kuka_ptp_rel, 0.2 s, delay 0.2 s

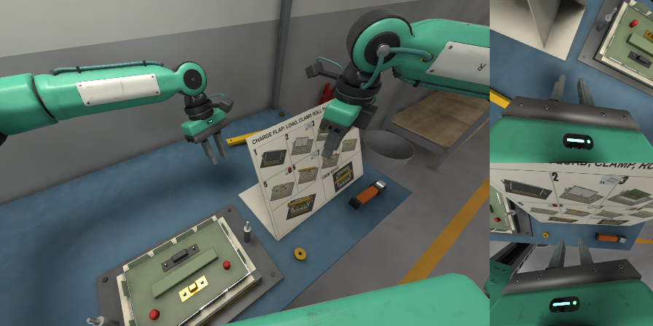R joints 122 60 -99 126 -67 96 27, 426 -261 1112, 0 0 -100, 62 -78 0, 26. L joints 102 21 -98 91 121 -80 -75, 541 -10 1021, -27 -22 -94, -62 78 0, 27. Torso joints 605. Base. Head -10 45. Camera 135 -15 1398, 69 -12 -71, -17 -98 0

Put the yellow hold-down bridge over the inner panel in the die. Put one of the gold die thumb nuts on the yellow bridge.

R: PTP_REL {A1 0.01, A2 -0.08, A3 0.01, A4 -0.01, A5 0.02, A6 -0.01, A7 0.06}
L: PTP_REL {A1 -0.01, A2 0.06, A3 0.01, A4 0.03, A5 0.00, A6 0.00, A7 -0.03}
SET_base({forward 27.3, left -53.5, turn_left 0.03})
